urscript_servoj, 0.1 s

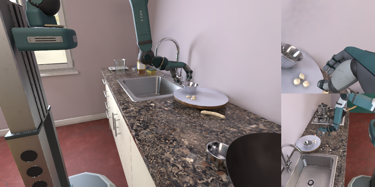R joints 15 64 108 -57 0, 653 -139 153, 46 -12 -88, 85 -23 48, 27, tips 15 26 125, 21 67 126, 4 67 126. Torso joints 936. Camera 194 -773 371, 31 88 -36, 94 -33 -1
servoj([0.2560, 1.1091, 1.8833, -0.9931, 0.0059])
rq_move(184)
set_thumb([0.015, 0.026, 0.125])
set_index([0.021, 0.067, 0.126])
set_middle([0.004, 0.067, 0.126])
set_torso([0.936])

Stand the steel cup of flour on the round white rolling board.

servoj([0.3422, 1.0765, 1.9010, -0.9199, 0.0023])
rq_move(185)
set_thumb([0.015, 0.025, 0.125])
set_index([0.021, 0.068, 0.126])
set_middle([0.004, 0.068, 0.126])
